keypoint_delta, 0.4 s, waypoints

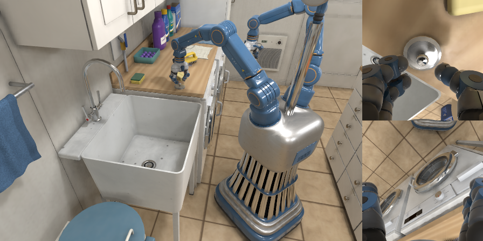R 417 609 1437, 0 100 0, -85 0 -53, 115, tips 0 -72 116, 15 70 117, -15 70 117. L -15 687 1319, 0 100 0, 88 0 48, 32, tips 0 27 115, 15 -27 117, -15 -27 117. Camera 1650, -1 61 80, 100 1 0

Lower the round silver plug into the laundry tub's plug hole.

R500500500 L501525504505500502496500499t500502501i500500500m500500500
